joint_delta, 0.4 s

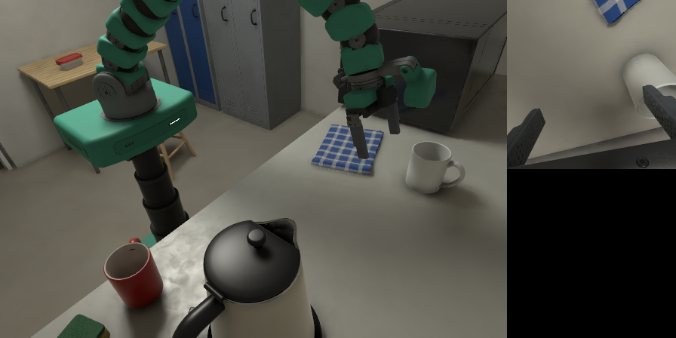R joints -28 18 8 13 -19 18 28, 747 192 1044, 33 -2 -94, 9 100 1, 110. Torso joints 396. Camera 974 -391 1438, -58 54 -61, 73 68 -10

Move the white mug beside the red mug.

R474550483431568525401500
